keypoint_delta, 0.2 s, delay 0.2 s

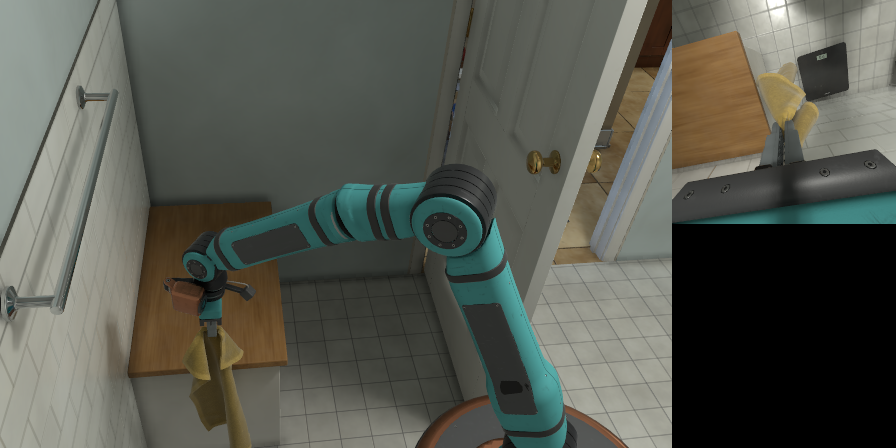R -225 1118 971, -3 100 -1, 15 -1 -99, 4. Camera 1784, 3 63 77, 100 -5 0

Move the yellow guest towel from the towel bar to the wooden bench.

R498604519499501495498501504
